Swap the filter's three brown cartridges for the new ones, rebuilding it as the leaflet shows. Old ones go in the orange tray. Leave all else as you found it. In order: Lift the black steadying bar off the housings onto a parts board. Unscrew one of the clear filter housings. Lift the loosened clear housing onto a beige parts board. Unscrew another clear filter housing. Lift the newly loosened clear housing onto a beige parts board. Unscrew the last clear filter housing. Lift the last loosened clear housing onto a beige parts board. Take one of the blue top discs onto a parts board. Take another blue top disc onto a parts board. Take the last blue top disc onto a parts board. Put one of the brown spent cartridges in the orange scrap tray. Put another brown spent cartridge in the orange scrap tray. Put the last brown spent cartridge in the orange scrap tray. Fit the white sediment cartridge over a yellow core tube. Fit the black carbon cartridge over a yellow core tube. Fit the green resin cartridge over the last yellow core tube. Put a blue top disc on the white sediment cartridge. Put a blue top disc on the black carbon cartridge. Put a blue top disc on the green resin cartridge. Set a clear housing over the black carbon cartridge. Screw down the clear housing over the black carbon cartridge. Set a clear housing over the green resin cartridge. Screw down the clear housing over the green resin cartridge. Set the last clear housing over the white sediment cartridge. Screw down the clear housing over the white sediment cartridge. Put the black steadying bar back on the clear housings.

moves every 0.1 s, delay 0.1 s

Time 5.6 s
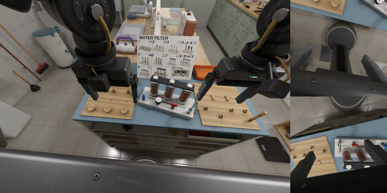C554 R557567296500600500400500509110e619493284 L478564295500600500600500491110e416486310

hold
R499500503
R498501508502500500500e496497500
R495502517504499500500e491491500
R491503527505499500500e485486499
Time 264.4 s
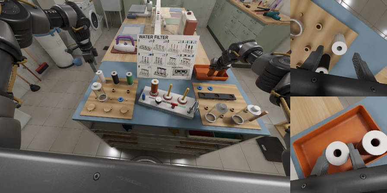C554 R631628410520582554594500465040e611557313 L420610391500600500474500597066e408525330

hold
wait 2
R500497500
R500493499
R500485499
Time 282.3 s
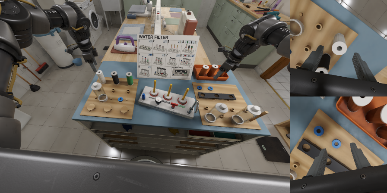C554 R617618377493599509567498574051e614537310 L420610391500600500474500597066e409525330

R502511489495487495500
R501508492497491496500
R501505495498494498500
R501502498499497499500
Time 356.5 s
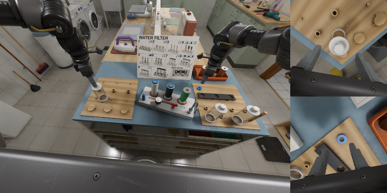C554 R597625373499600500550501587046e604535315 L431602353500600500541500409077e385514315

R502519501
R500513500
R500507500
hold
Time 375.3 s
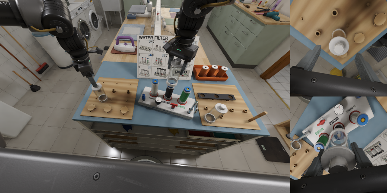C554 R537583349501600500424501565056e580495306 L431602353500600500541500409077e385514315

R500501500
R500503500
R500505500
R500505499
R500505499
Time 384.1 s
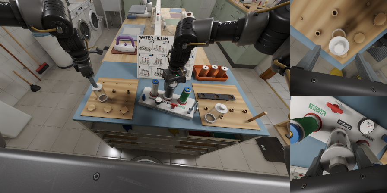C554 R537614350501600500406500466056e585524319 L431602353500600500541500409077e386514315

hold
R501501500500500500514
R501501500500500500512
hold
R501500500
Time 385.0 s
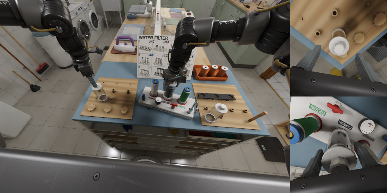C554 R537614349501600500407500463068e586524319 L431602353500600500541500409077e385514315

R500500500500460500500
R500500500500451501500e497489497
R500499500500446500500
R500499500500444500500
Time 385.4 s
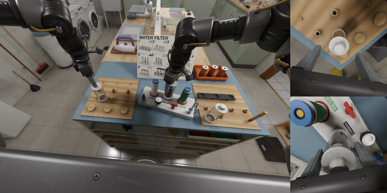C554 R537614350500600500437500422068e585522318 L431602353500600500541500409077e385514315

R499499499500443500500
R500500500500443500500e494488497
R500500500500443500500e493487497
R500500500500443500500e493487496
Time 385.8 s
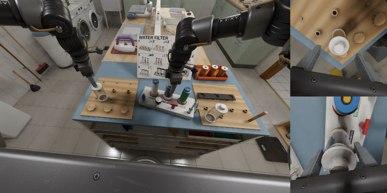C554 R537614350500600500510500400068e583517317 L431602353500600500541500409077e386514315

R500500500500443500500e493489496
R501499500500443500500e493489496
R501499500500443500500e498495499
R501499500500443500500e500498500
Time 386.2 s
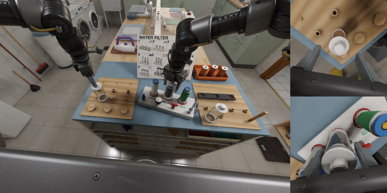C554 R537613350500600500577500436068e580512316 L431601353500600500541500409077e386514315

R500500500500443500500e502503501
R500500500500444500500
R500500500500444500500e500500500
R500500500500443500500e500499500
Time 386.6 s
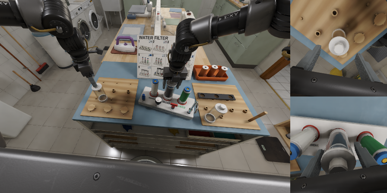C554 R537614350500600500600500509068e579512316 L431602353500600500541500409077e385514315

R500500499500443500500e502502500
R500500500500443500500e501500500
R500500500500443500500e499498499
R500500500500444500500e500499500
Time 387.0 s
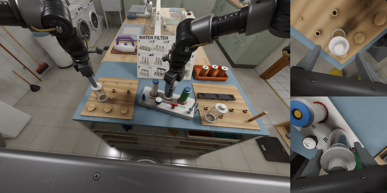C554 R537614350500600500564500577068e580512316 L431602353500600500541500409077e385514315

R500500499500443500500
R500499500500443500500e502502501
R500500500500443500500
R501501500499448500500e501503501
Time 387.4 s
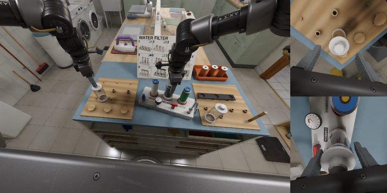C554 R537614350500600501491499600068e579512316 L431602353500600500541500409077e386514315

R501500500500453500500
R500499500500463500500
R500499500500473500500
R500500499500485500500
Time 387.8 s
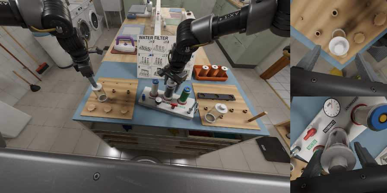C554 R537614350500600500433500574068e579511315 L431602353500600500541500409077e385514315

hold
hold
hold
R500500500500500500460
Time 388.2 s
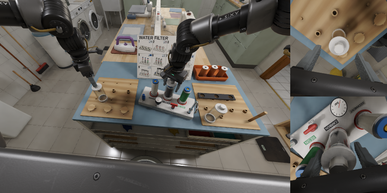C554 R537614350500600500424500565068e579511315 L431602353500600500541500409077e385514315

R500500500500500500460
R500500500500500500460
R500500500500500500490
R500500500500505499490
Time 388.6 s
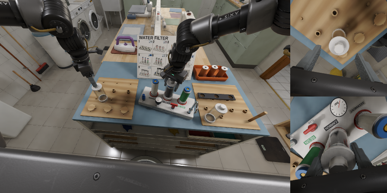C554 R537614350500600500424500565055e579511315 L431602353500600500541500409077e386514315

R500500500500513500490
R500500500500525500500
R500500500500536500500
R500500500500545500500
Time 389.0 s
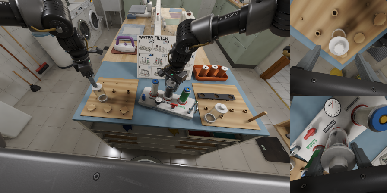C554 R537614350500600500441500580055e579512316 L431602353500600500541500409077e385514315

R500501500500551500500
R500501500500555500500
R499501500500556500500
R499501500500557500500
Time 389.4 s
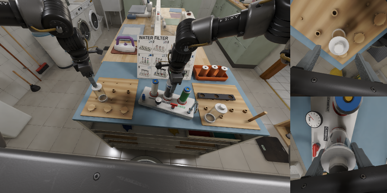C554 R537614350500600500507500600055e582516317 L431602353500600500541500409077e385514315

R499501501500557500500
R499501501500557501500
R499501501500557501500
R500501502500557500500
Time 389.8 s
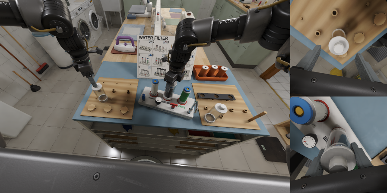C554 R537614349500600500575500566055e584521319 L431602353500600500541500409077e385514315

R500501502500557500500e501505501
R500501502500557500500e499499500
R500501502500557500500e500499500
R501501503500557500500e499497499
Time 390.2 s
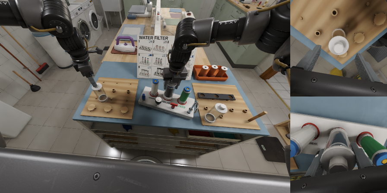C554 R537614349500600500600500494055e586524319 L431602353500600500541500409077e386514316

R501501503500557500500
R501501503501557500500e501501500
R502501502501557500500e500499500
R502501502500557500500e501501500
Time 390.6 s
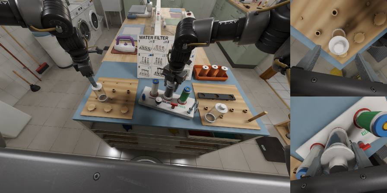C554 R537614349500600500567500425055e586524319 L431601353500600500541500409077e386514315

R502501502500558500500e501500500
R502501502500558500500e501500500
R502501501500557500500e501499500
R502501501501557500500e501499499
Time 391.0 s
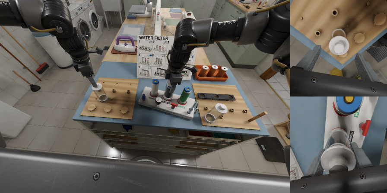C554 R537614350501600500494500400055e585524319 L431602353500600500541500409077e386514315

R502501501501557500500e503502500
R502501501501554500500e502500499
R502501500501550500500e501499499
R502501500501542500500e502500500
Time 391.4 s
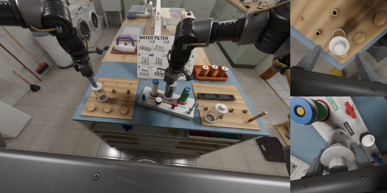C554 R537614350500600500427500432055e585524319 L431602353500600500541500409077e386514315

R502501500501533500500e503503501
R502500500501522500500
hold
hold
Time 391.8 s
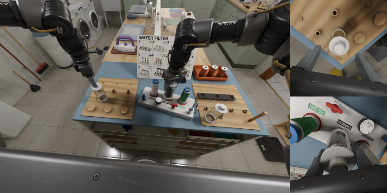C554 R537615350500600500406500466055e586525319 L431602353500600500541500409077e386514315

hold
R502500499500500500514
R502500499500500500513
hold
hold
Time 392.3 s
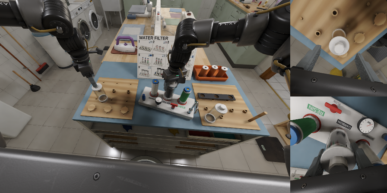C554 R537615350500600500406500467062e586525319 L431602353500600500541500409077e386514315

R500500500
hold
R499500500500495499500
R500500500500487500500
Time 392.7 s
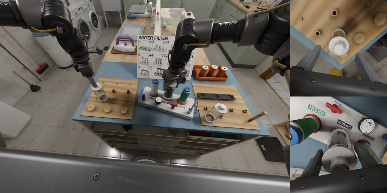C554 R537615350500600500406500467068e586525319 L431602353500600500541500409077e385514315

R501500500500475500500
R501500499500464500500
R500500499500455500500e496490498
R500500500500449500500e495488497
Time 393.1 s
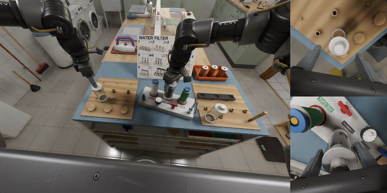C554 R537615349500600500425500434068e585524319 L431602353500600500541500409077e385514315

R500500501500445500500e495488497
R500500500500443500500e495489497
R500500500500443500500e494489497
R500500499500444500500e494489497
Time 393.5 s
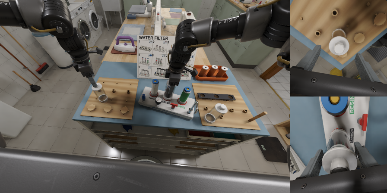C554 R537615350500600500491500400068e583519318 L431602353500600500541500409077e386514315

R500499499500443500500e494488497
R500499500500443500500e494488496
R500500500500444500500
R500500500500443500500e498497499
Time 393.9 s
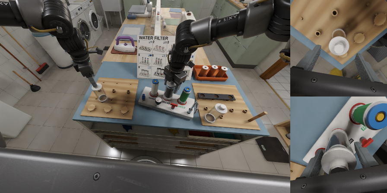C554 R537615350500600500563500423068e581514317 L431602353500600500541500409077e385514315

R500499500500443500500
R501500500500443500500e501500500
R501500500500444500500e500499499
R500500500500443500500e500500500
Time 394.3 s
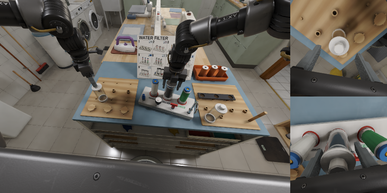C554 R537615350500600500599500489068e579513316 L431602353500600500541500409077e385514315

R500499500500443500500e500499500
R500500500500443500500e501501500
R500500500500443500500e501501500
R500500500500443500500e499498499
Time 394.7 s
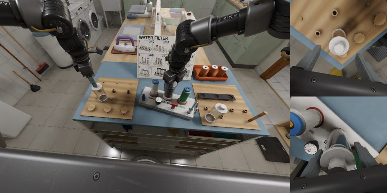C554 R537614350500600500578500562068e580513316 L431602353500600500541500409077e386514315

R500499500500443500500e500500500
R500500499500443500500e499499500
R500500500499444500500e501502501
R500500500499443500500
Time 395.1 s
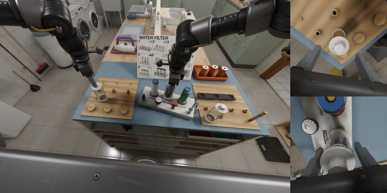C554 R537614350500600500511500599068e580513316 L431602353500600500541500409077e385514315

R500500500500445500500e502503501
R500500500500450500500e501501500
R500500500500458500500
R500500500500467500500
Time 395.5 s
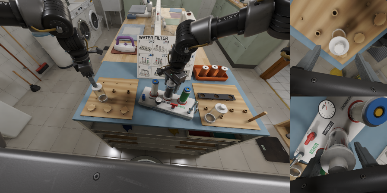C554 R537615350500600500443500582068e580513316 L431602353500600500541500409077e385514315

R500499500500479500500
R500500499500490500500
hold
hold
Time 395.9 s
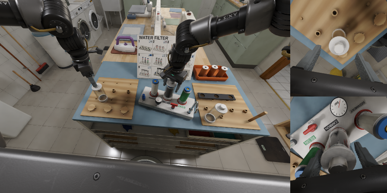C554 R537614350500600500424500565068e579512316 L431602353500600500541500409077e386514315

hold
R500500500500500500460
R500500500500500500460
R500500500500500500460
R500500500500500500460
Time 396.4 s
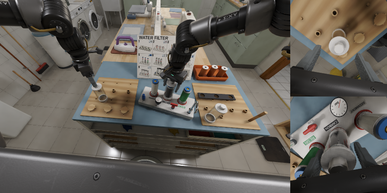C554 R537614350500600500424500565059e579512316 L431602353500600500541500409077e385514315

R500500500500500500490
R500500500500500500490
R500500500500505500490
R501500500500513500500
R501500500500525500500
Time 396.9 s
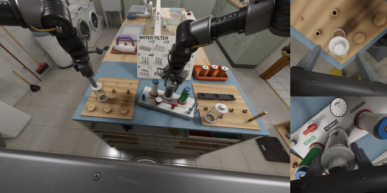C554 R537614350500600500425500566056e579512316 L431602353500600500541500409077e385514315

R500500500500536500500
R500500500500545500500
R500500500500551500500
R500500500500555500500
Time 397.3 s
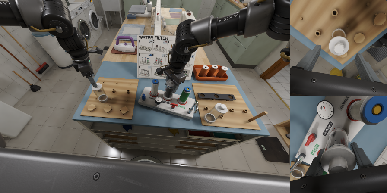C554 R537615350500600500461500592056e581514317 L431602353500600500541500409077e385514315

R500500500500557500500
R500500501500557500500e505509502
R500500501500557500500
R500500501501557500500
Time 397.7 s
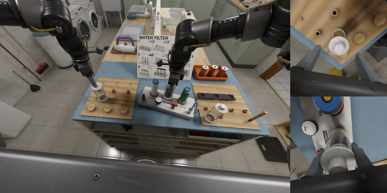C554 R537615349501600500536500593056e583519318 L431602353500600500541500409077e385514315

R500500502501556500500
R500500502501557500500
R500500502501557500500e503508502
R501500502500557500500e500500500
